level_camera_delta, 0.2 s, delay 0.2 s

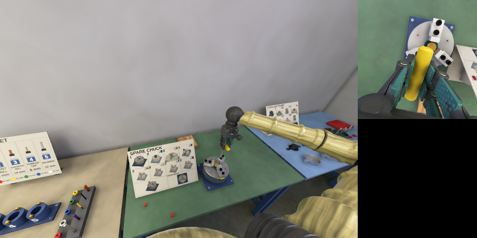R 294 569 536, 0 100 0, -99 0 -15, 20. Base. Camera 834, 0 57 82, 100 0 0

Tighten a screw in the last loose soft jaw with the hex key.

R501501499500597500480 B500500500
